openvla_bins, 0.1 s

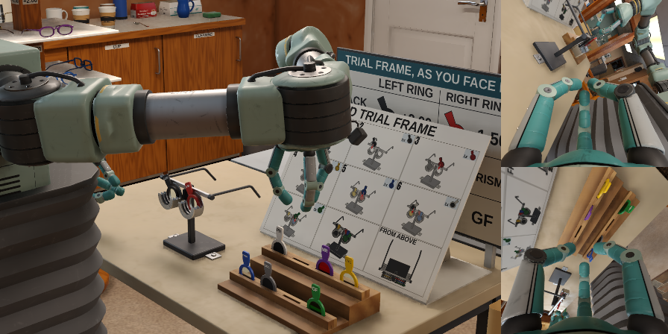R 85 51 1333, 0 95 31, -76 20 -62, 32, tips 0 -24 146, 21 12 146, -21 12 147. L -271 43 1588, 78 29 -56, 9 -93 -36, 11, tips 0 14 147, 12 -7 146, -12 -7 146. Base. Camera 633, 0 -95 -31

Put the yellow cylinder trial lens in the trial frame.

136 133 122 128 128 128 57 128 128 128 128 128 128 128 128 128 128 128 128 128 128 128 21 128 128 128 128 128 128 128 128 128 128 128 128
